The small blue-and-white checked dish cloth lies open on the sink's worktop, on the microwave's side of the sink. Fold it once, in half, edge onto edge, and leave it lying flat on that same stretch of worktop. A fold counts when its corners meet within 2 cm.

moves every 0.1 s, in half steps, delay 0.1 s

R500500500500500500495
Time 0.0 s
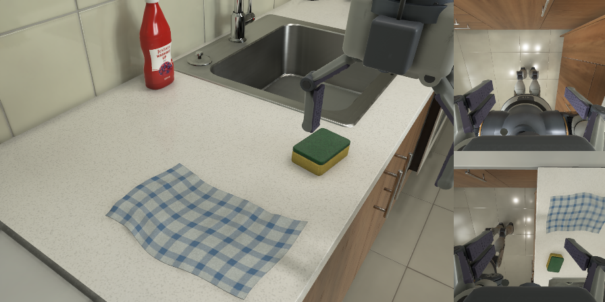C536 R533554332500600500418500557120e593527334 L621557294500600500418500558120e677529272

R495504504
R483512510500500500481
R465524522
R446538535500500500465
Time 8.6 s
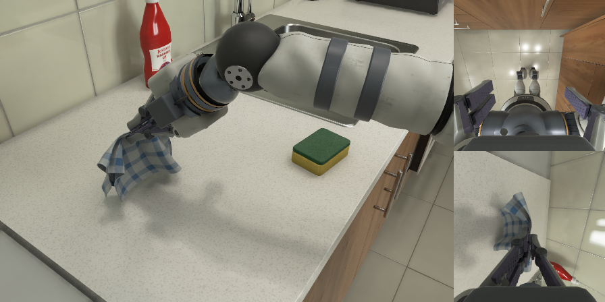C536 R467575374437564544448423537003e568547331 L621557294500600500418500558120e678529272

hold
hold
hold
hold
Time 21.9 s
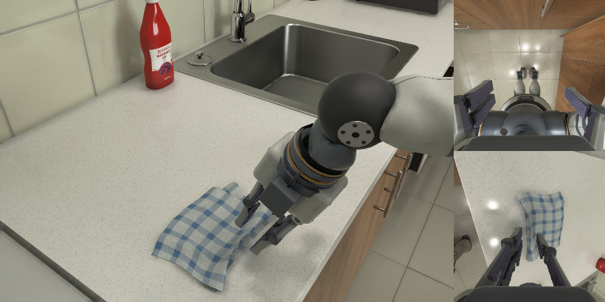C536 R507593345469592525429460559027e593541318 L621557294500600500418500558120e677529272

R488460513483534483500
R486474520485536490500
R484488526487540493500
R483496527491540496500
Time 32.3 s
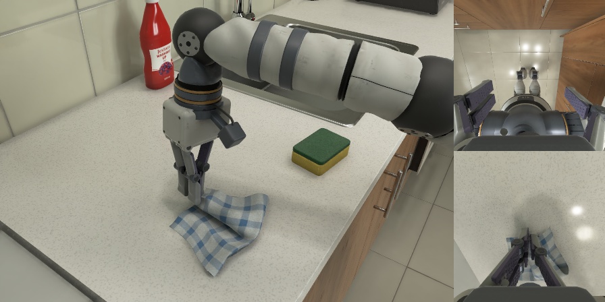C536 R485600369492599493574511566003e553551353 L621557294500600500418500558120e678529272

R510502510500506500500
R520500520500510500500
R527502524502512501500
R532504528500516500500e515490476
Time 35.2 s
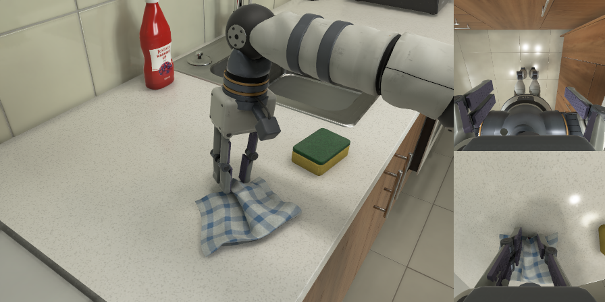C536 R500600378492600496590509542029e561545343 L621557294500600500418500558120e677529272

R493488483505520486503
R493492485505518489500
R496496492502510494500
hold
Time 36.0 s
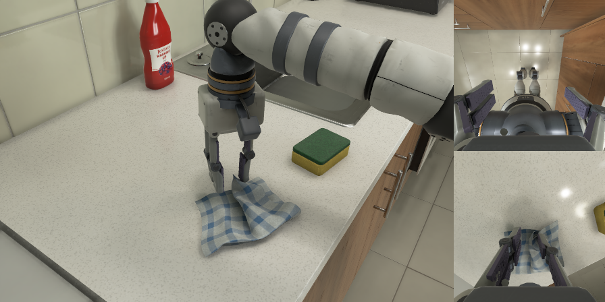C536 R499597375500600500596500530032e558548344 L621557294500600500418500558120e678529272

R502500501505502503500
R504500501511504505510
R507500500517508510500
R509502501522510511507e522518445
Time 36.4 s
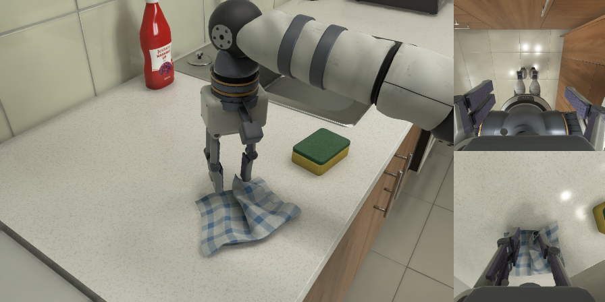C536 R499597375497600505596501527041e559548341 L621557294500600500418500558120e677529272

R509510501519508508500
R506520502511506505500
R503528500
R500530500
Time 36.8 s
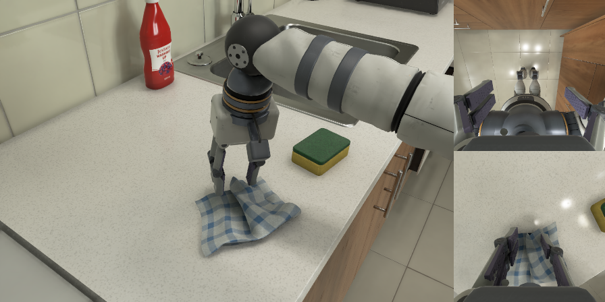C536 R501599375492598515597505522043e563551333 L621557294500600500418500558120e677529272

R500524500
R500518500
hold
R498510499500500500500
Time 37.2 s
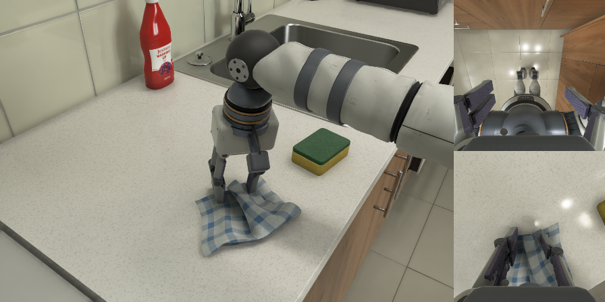C536 R501603375492598516597504522043e563553331 L621557294500600500418500558120e678529272

hold
hold
R498508499500498500509
R498508499501494498518
R496508499501492498500
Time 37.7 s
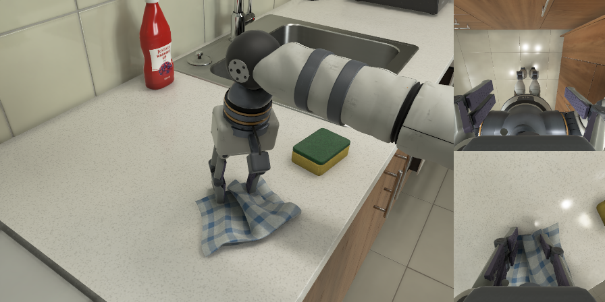C536 R501603375492598516597504523043e563553331 L621557294500600500418500558120e678529272

R496510499500492500526
R497508500500494500500
R499506502500492500508
R499508502501492498500
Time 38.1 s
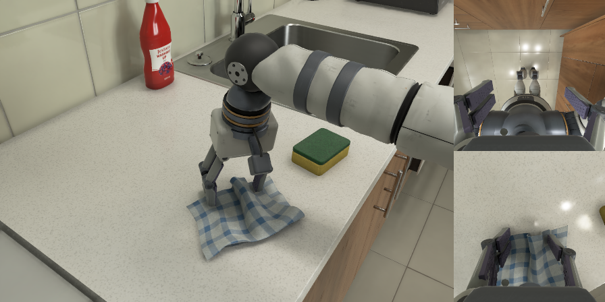C536 R501604375492598516596503528074e563553331 L621557294500600500418500558120e677529272

R499508502500492500510
R497508500500492500500
R497508500500492500509
R497508500500492500500
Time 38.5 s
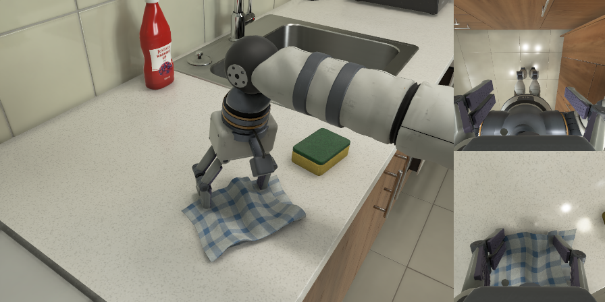C536 R500604375492598516594503533092e563552331 L621557294500600500418500558120e677529272

R499508502500492500509
R499510502500494500500
R499508502500494500500
hold
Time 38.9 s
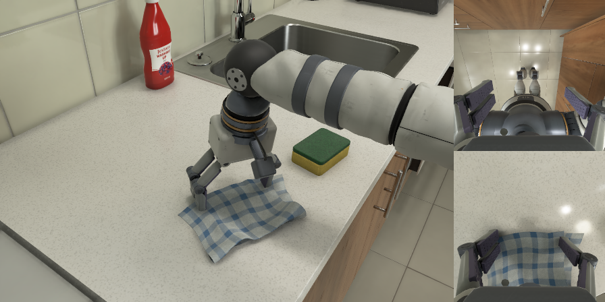C536 R500606375491598515593502538106e563552332 L621557294500600500418500558120e678529272

R499506502
hold
hold
R499500502
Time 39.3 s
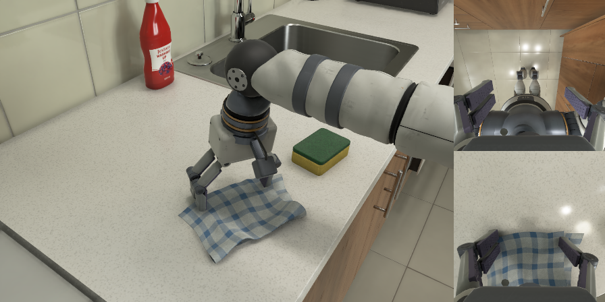C536 R500606375491598515592502539106e563552332 L621557294500600500418500558120e678529272

R497492500500500500494
R494482501500502500500
R490476503500504500490e493500510
R482476504500508500483
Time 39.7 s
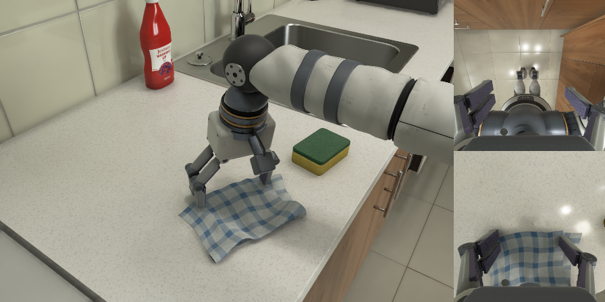C536 R500604376491598515593502538105e563552332 L621557294500600500418500558120e678529272

R472484505500512500471
R468488507500514500500
R470490508499514502494
R475492507500510503500
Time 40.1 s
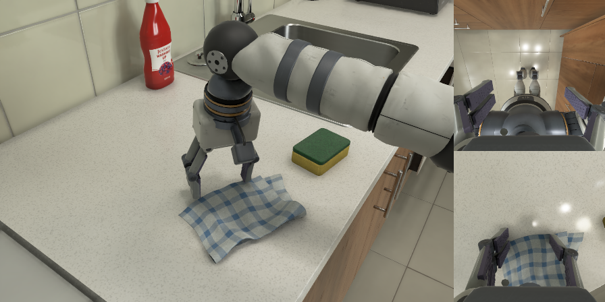C536 R494600377493598516595502530073e559553337 L621557294500600500418500558120e678529272

R482496504500506503500
hold
R497500500499502502500
hold
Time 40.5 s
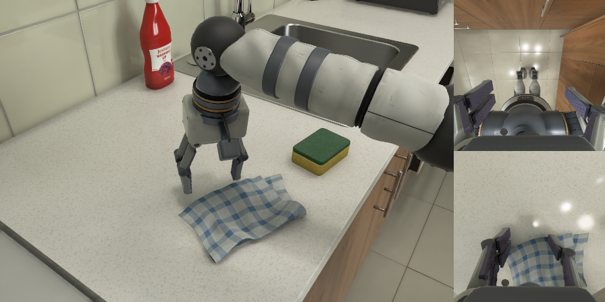C536 R491599377493598516596502526070e556554341 L621557294500600500418500558120e678529272

hold
R495500494500496500497
R491500489500492500500
R484502481500486500490
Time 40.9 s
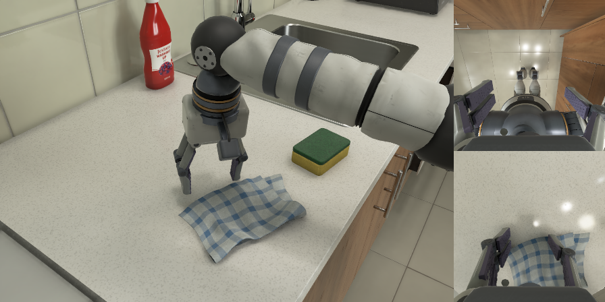C536 R491599377493598516596503527070e556554341 L621557294500600500418500558120e678529272

R479502475499480502483
R477504471499478502500
R478506472499480502500
R485514480500486500500
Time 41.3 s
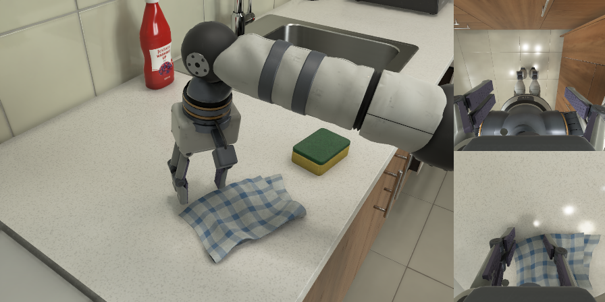C536 R487600372490598515592503539053e555554342 L621557294500600500418500558120e678529272

R491520489
R496520495
R498514499499498502500
hold
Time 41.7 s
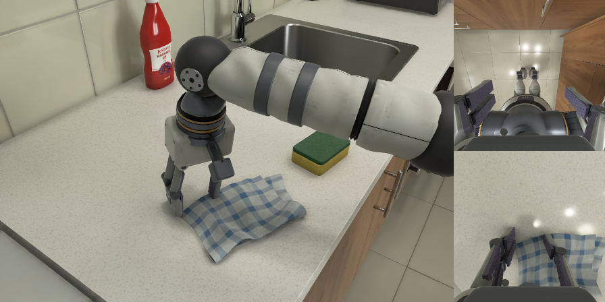C536 R485603370490598514590503543053e555556341 L621557294500600500418500558120e678529272

R500506500499500502497
R498506499500502500508
hold
R498506499499500502500
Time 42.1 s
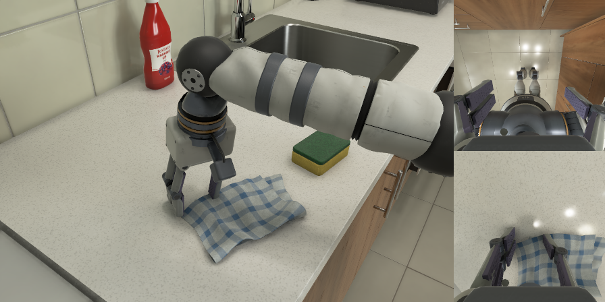C536 R486603370490598515590503544051e555556341 L621557294500600500418500558120e678529272

hold
hold
hold
R497508500500502500494
R497508500501502498490
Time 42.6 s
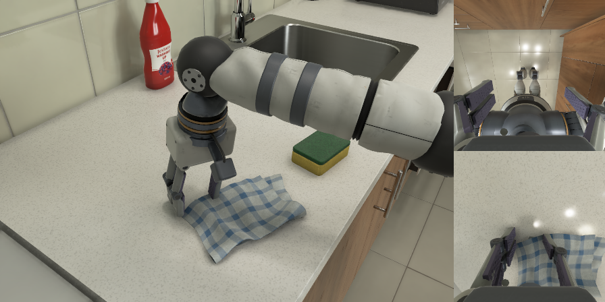C536 R485603370489598514590503544052e555556341 L621557294500600500418500558120e678529272

R500506500500500497490
R503506502498500499490
R507506505e504504491
R507506505500500500490
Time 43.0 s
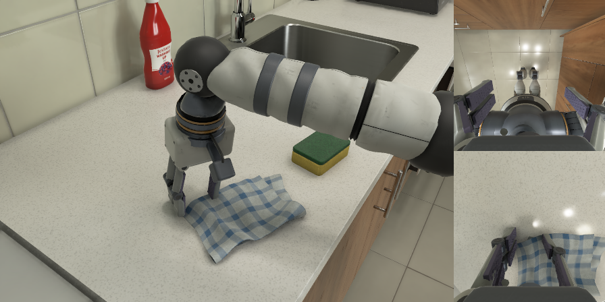C536 R486603370491599515590502544043e555556341 L621557294500600500418500558120e678529272

R507506505500500500500
R507508505500500500497
R507508505
hold
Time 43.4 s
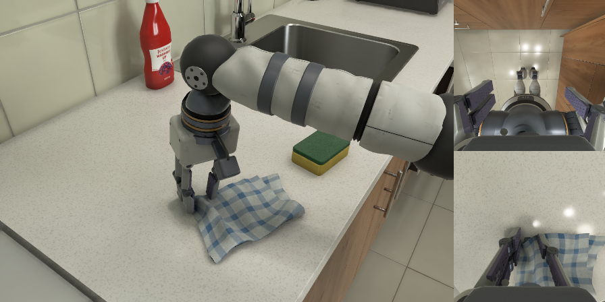C536 R487603370490599514590503544031e555556340 L621557294500600500418500558120e677529272

hold
hold
R500500503
R499494504500502500505
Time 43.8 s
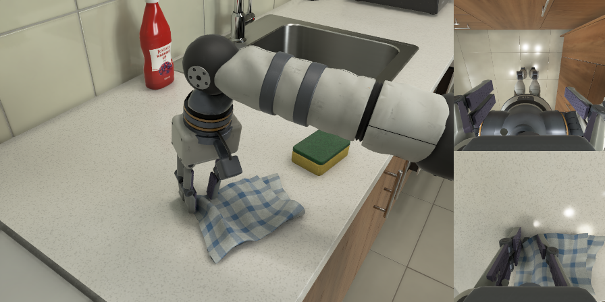C536 R487603371490598514590503544031e556555340 L621557294500600500418500558120e677529272

R494488515500504503500
R493484524500506503518
R500490532499508502500
R508496530499510502527
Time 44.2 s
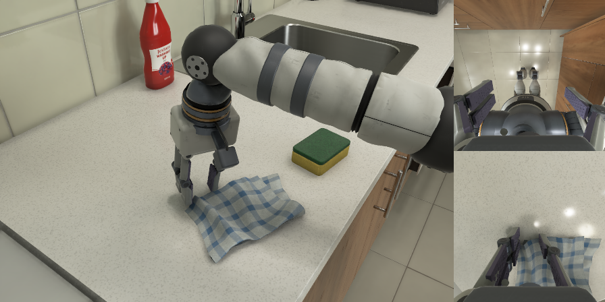C536 R487601374489598514591504541045e555555342 L621557294500600500418500558120e677529272

R517502527500510500500
R522504521501510498510
R520504517501508498500
R515502510501506498500
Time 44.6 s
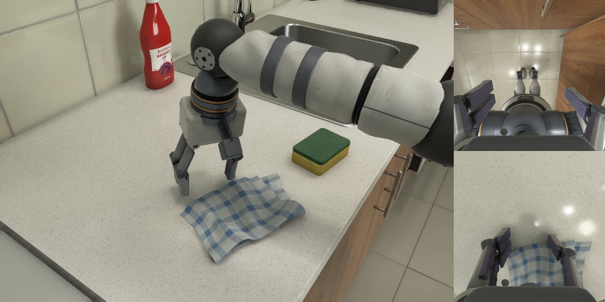C536 R490601379490598515594504535070e556553342 L621557294500600500418500558120e677529272

R508502506501504498500
hold
hold
R500500500
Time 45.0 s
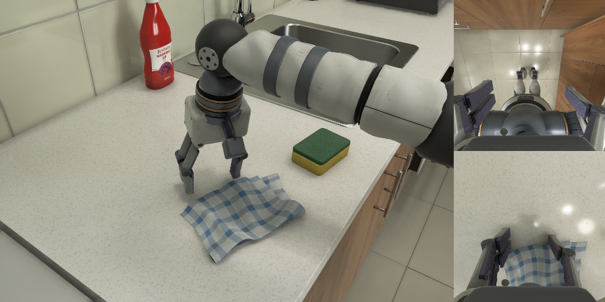C536 R491601380491598515594503533070e556553341 L621557294500600500418500558120e677529272

hold
R501502498
R503508495501502498500
R506512492
R507512490
R506510492
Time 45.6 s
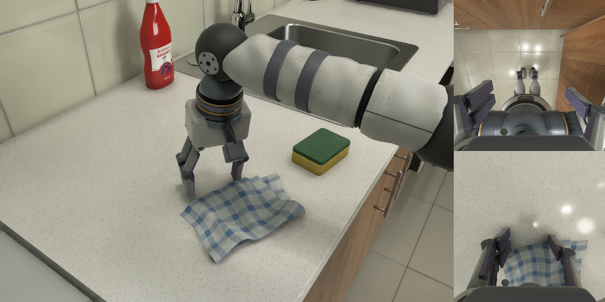C536 R492602379492598516595502532070e556554340 L621557294500600500418500558120e678529272

R502508494
R501508498500502500500
hold
hold
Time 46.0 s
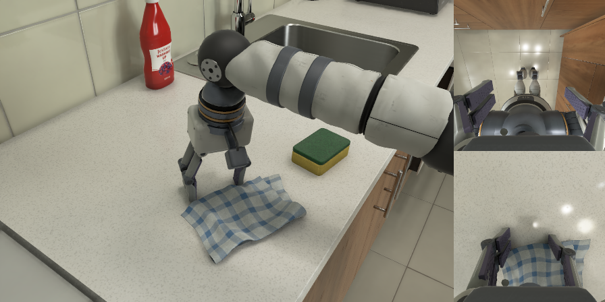C536 R493604378492598516595502532071e557554339 L621557294500600500418500558120e677529272

R498506499
hold
R498506499498500499500
R497500498502500487500
R495496497506500477500
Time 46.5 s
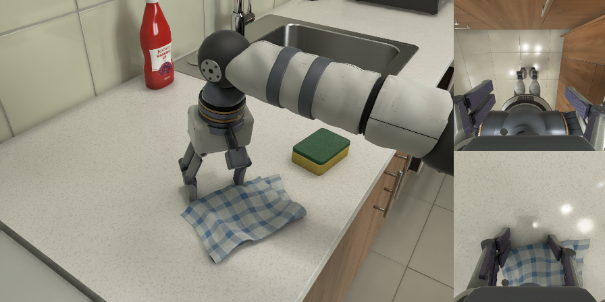C536 R493604378493598516595502532070e557554339 L621557294500600500418500558120e677529272

R495496497506506477500
R500500497505510486500
R502502497502512497500
R504506498499512504500
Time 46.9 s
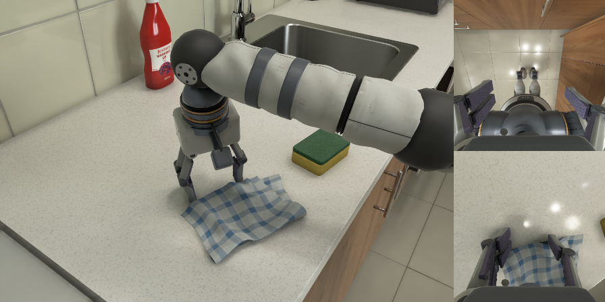C536 R492603377506598520595489528070e552557346 L621557294500600500418500558120e678529272

R506510499496508517500e520494462
R506512502494504523500
R504510501496500517500
R502506501
